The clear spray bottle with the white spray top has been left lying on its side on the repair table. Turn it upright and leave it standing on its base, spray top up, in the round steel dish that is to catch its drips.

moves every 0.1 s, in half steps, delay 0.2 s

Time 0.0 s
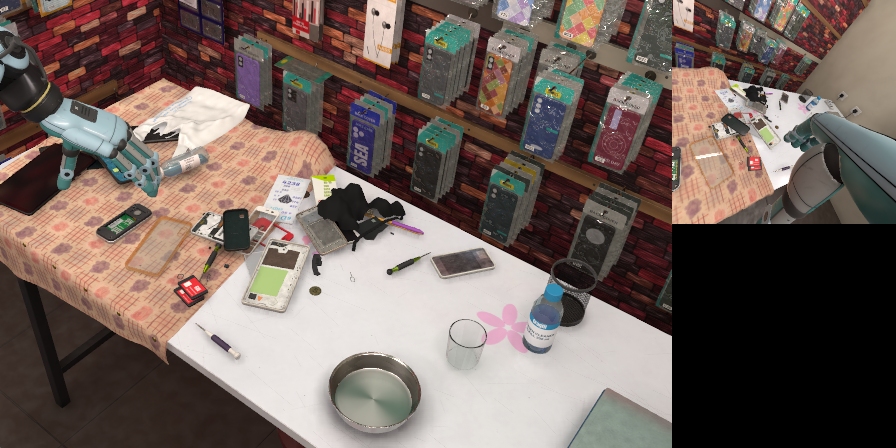C542 R416700498500600500599500513114t518487647i525624648m505625649r485625645l467623622e375629383

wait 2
Ri501500500r500488501l500497501
Ri502500500m502500500r500451492l502474508
Ri503500500r502431465l507437495
Rm502500500r503443437l509430461
Rr503475446l506456446
R500500500l501489459
Rl500501485
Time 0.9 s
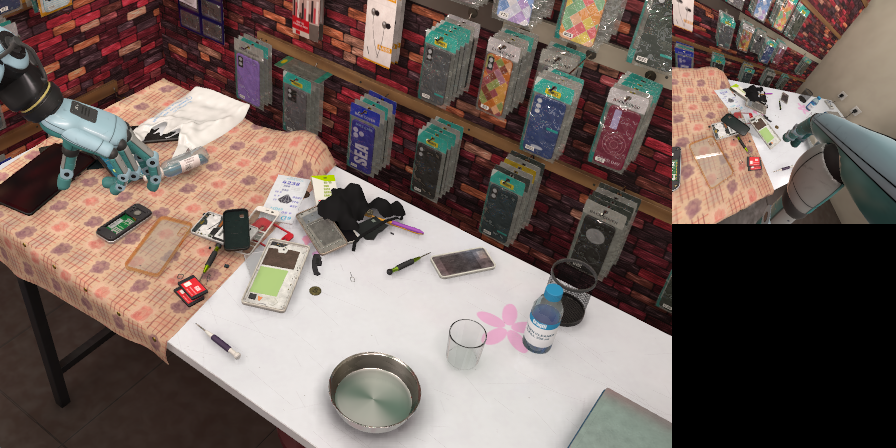C542 R416700498500600500599500512114t518487647i528624649m507625649r487552607l473556614e375629383

Ri500499500l500501494
R500502509498496501500t500503501i500494501m500496500l501501497
R500504521497488499500t500507501i500491501m500493500
R502508540492478498500t500510501i500489500m500490500
R503512558489468497500t500511500i500490500m500490500l500500499
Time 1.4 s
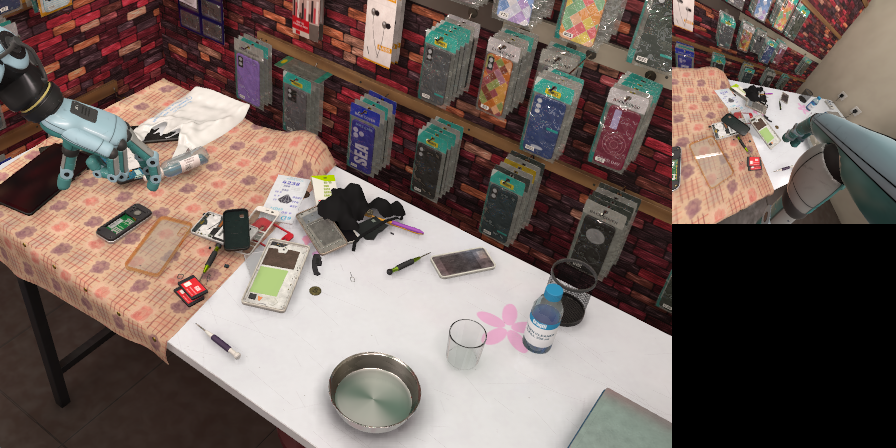C542 R416700498500600500599500513114t518488647i528621649m507624649r488547579l474546572e375629383

R504516573486460496500t500510500i500491500m500490500
R504518580486454496500t500505500i500496500m500495500
R504520585487450493500t500504500i500497500m500495500
R503520588487450493500t500501500i500501500m500499500
R503522588488450491500t500508500i500497500m500496500r500501498l501500499
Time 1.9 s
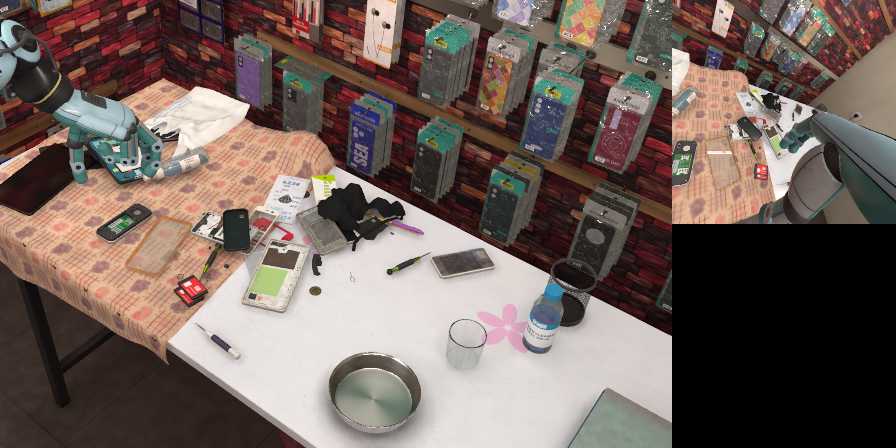C542 R417702508502600493595500530087t518503648i528606649m507609649r488547579l474546571e376628392

R503522588488450491500t500501500i500499500m500498500r500500499l501500500
R503524588490450490500t500501500
R503524588490450490500m500499500r500500501
R503526588490450487500
R502526586490448487500
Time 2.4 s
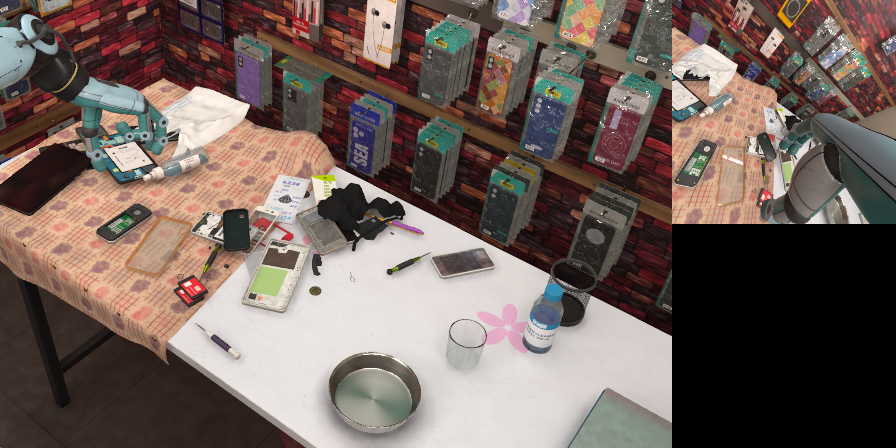C542 R418706526512598485577501563079t518507648i528604649m507605649r488548578l475546571e378629406

R503526583492448486500
R503528583492448486500
R503530583494450485500
R502532581496450484500
R502532581497450486500
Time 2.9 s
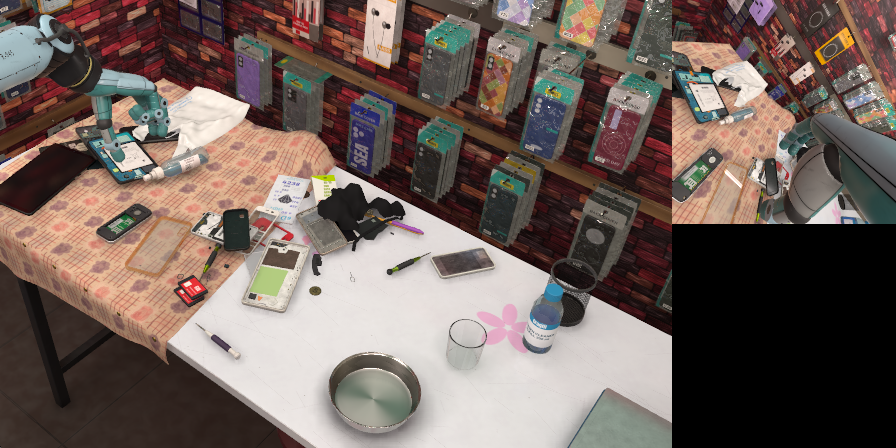C542 R419711543526595484551501586079t518507648i528604649m507604649r488548579l475546571e379631418

R501534580498450485500
R503534579498450485500
R502538577500448484500
R504538576500448484500
R503542574502448483500
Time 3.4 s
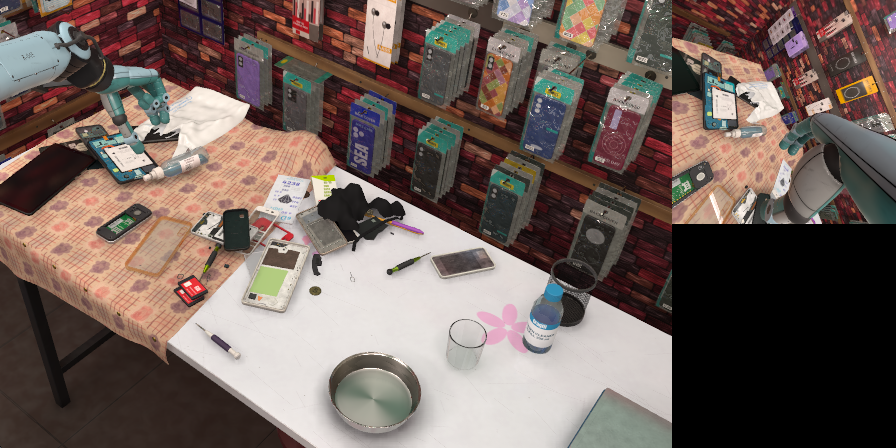C542 R420718559540591491520501598079t518507648i528604649m507604649r488548579l475546571e381634430

R503544571505450484500
R504548569505450484500
R505552566505450484500
R503556563506450485500
R505554554507454487500
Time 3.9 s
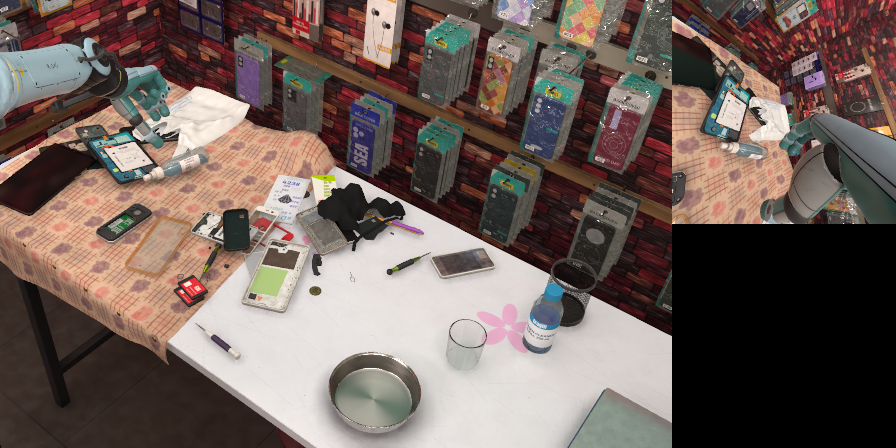C542 R421725573550587505488501599079t518507648i528604649m507604649r488548579l475546571e384638440

R506548543508462489500
R506542531508468489500
R503538526507472492500
R506538522505474493500
R505542518505474493500e514548508
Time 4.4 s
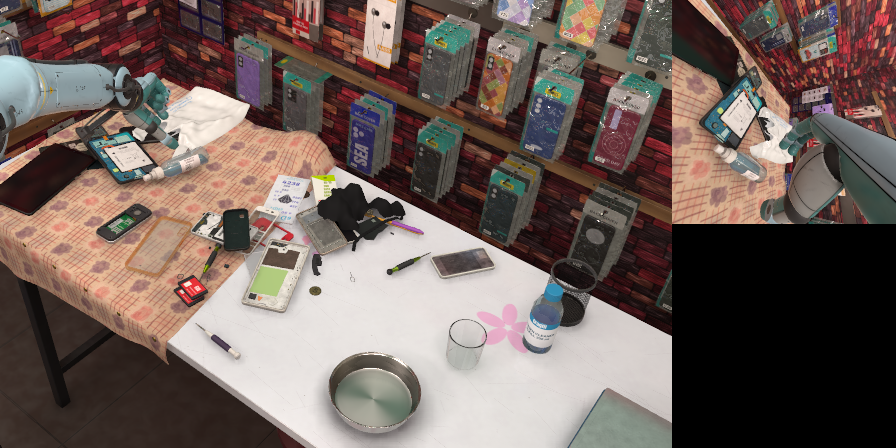C542 R422736586553581525457501590079t518507648i528604649m507604649r488548579l475546571e388642448

R504544516507472492500e512562500
R500546512506476494500
R499544507506482494500
R500532504
hold
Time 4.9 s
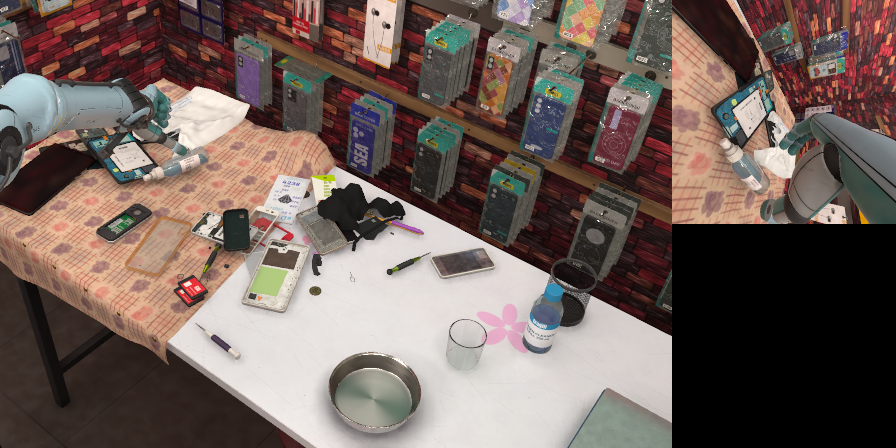C542 R422743589552578536443501582079t518507648i528604649m507604649r488548579l475546571e390650450

hold
R500502500500498500500
hold
hold
R502512503m500499500
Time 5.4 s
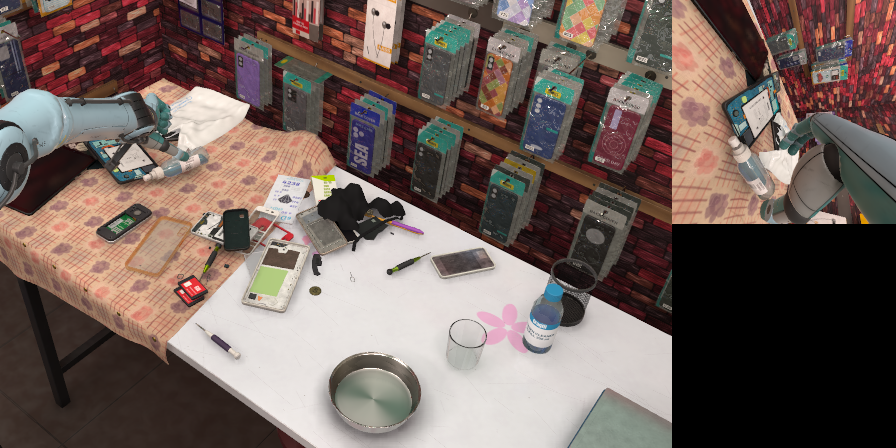C542 R422748590551576540438500578079t518507648i528604649m507604649r488548579l475546571e391655450

R506526506t500504500i500496500m500495500
R509544508
R509556508t500504500i500496500m501495500
R507556508t500504500i500496500m501495500
R505554504t500504500i500496500m500495500
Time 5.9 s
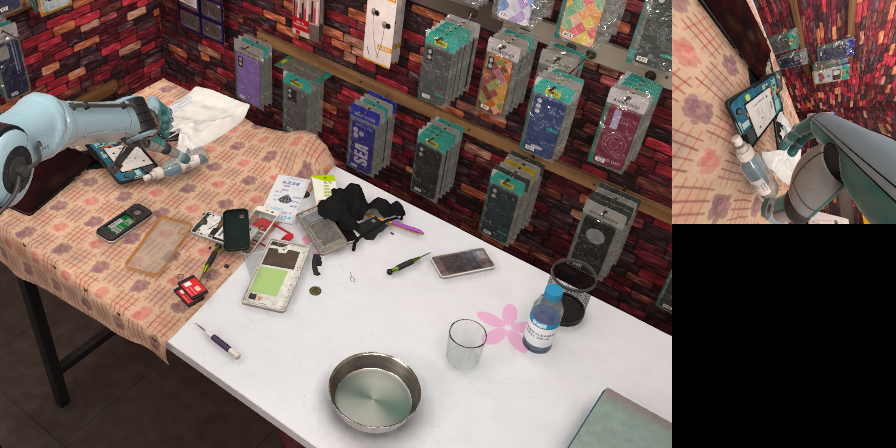C542 R423752591551576540437500578073t518510648i528601649m507600649r488548579l475546571e391658452

R503542501t500504500i500495500m500495500
R500532500t500504500i500495500m500495500
Rt500504500i500495500m500495500
Rt500504500i500495500m500495500
R500502500t500504500i500495500m500495500
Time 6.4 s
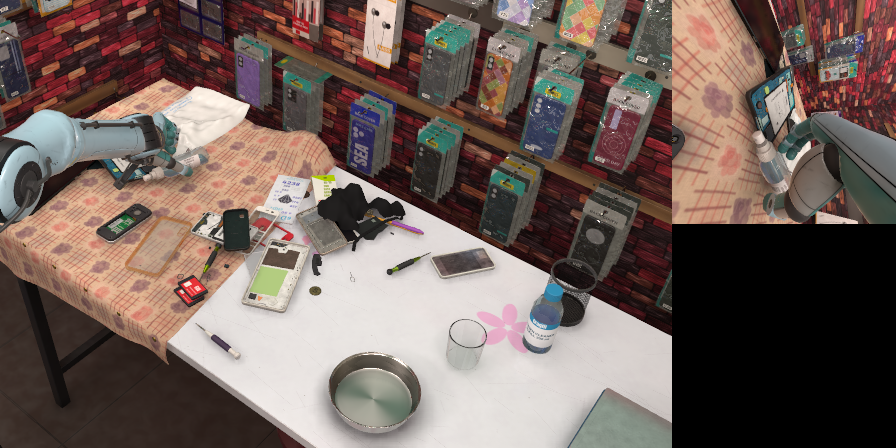C542 R424761592551576540437500578060t518515648i528594649m508593649r488548579l475546571e392665454

R499502498501500502500t499504500i500495500m500495500
Rt499504500i500494500m500495500
Rt500505500i500494500m500495500
Rt500505500i500494500m500495500
R500498500t500505500i500494500m500495500
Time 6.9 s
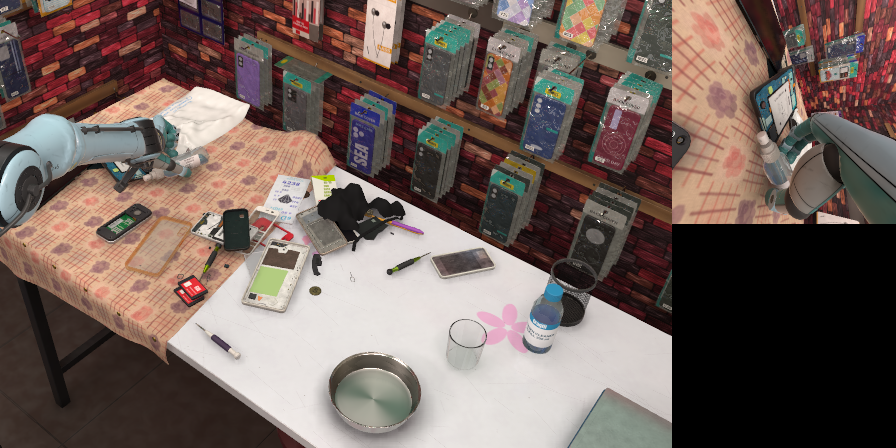C542 R424762592550576541437500578046t518521648i528586649m508585649r488548579l475546571e392667453

Rt500505500i500494500m500495500
Rt500501500i500494500m500499500
Rt500505499i500498499m500498499
Rt501513497i499495498m500495498r500500497l500501498
Rt502521495i499492497m499491497r500500496l500500497
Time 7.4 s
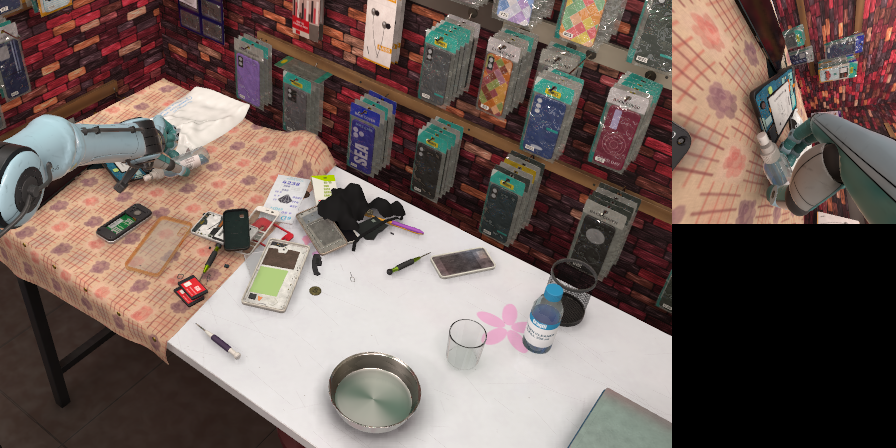C542 R424762592550576541437499578035t518525649i528578650m508579650r488548579l475546571e392667453

Rt502522495i499490497m499490496l501500497
R500498500i499489497m499489496r500500496l501501497
R502488499m500489496l501501497
R502478499501500497500t501521495r500500497l500501497
R503460498r500501497l500500497
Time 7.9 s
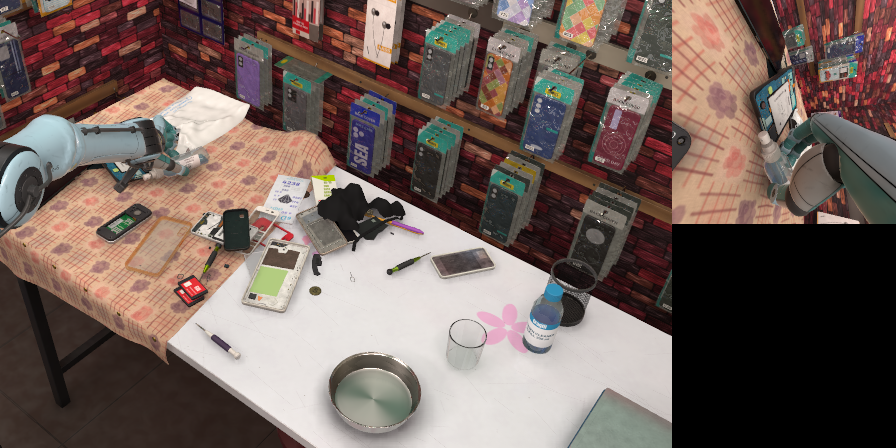C542 R424762592550576541437499578032t518528648i528578649m507578649r488548575l475547568e392667453

R504446495
R508434489r500501497l500501497
R511428482
R513434479r500501497
R513446479l500501499
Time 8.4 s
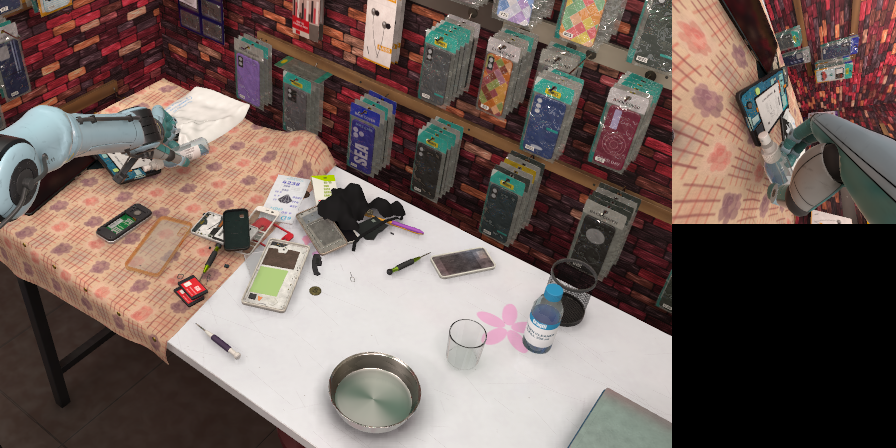C542 R425755592551575541437500578032t518528648i529577649m508578649r488549570l475548563e392661452

R511466482
Rr499502499
hold
hold
hold
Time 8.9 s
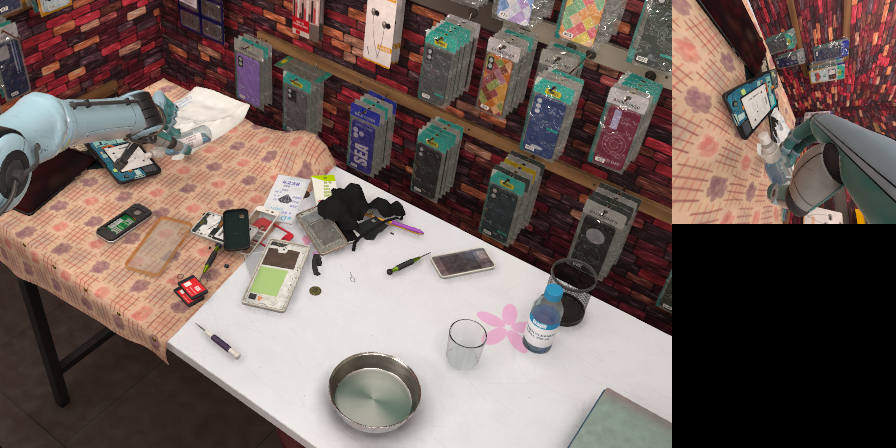C542 R427745588551575541437500578032t518528648i529577649m508578649r488550567l474550561e392655447

R500500500
R502498499498500501500
R510486485496506505500
R525470467492512511500
R543452442487520519500
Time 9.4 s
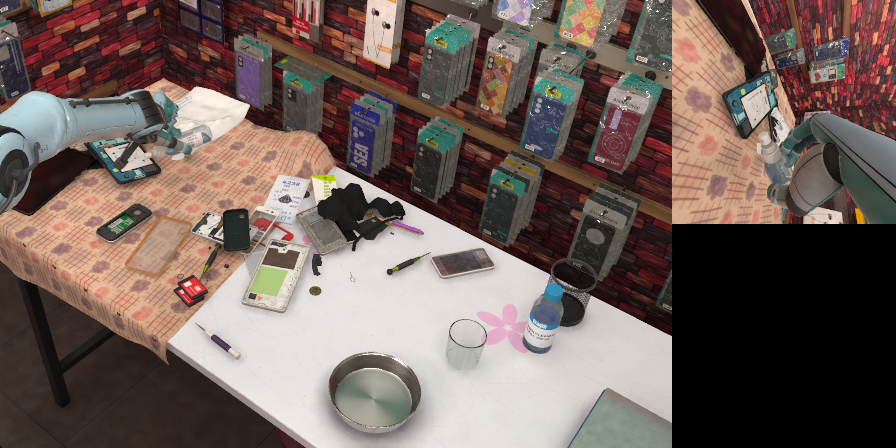C542 R427745588551576541437500578032t518528648i529577649m508578649r488551567l474550561e392655447

R559444421483526523500
R572442404482530529500
R580446393481534531500
R585450386482536533500
R586454383482536533500
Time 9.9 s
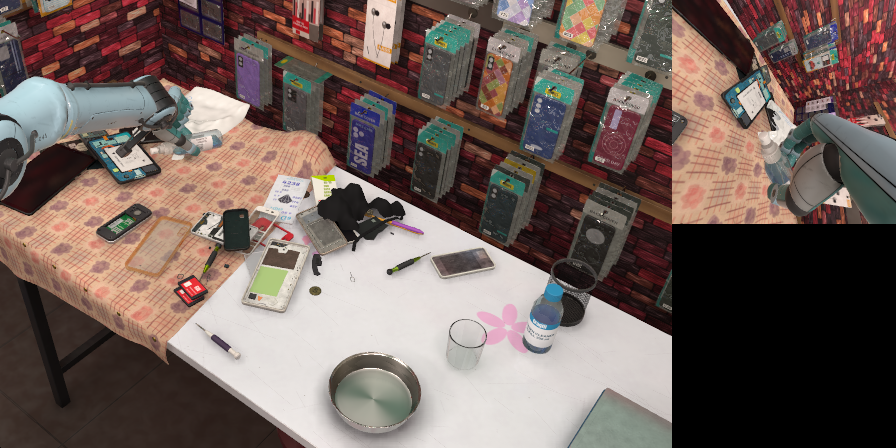C542 R435737576546584529448499585032t518528648i529577649m508578649r488551567l474550561e394645441

R589460381483536535500t503521495
R591464380484536537500
R590466378487538537500
R590470378489538538500
R591474376491536537500
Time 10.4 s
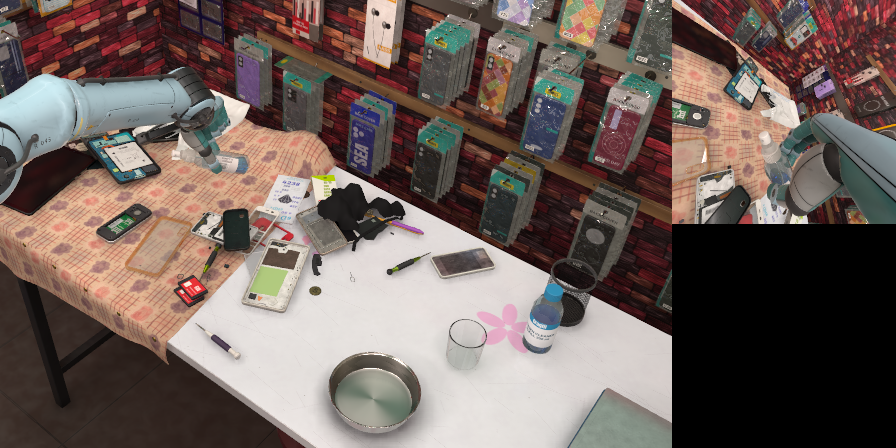C542 R449730555531594512467499594032t518528648i529577649m508578649r488551567l474550561e397639430

R592476375492536539500
R592478375494536538500
R592480375497536539500
R592484375498536538500
R593486372501536538500
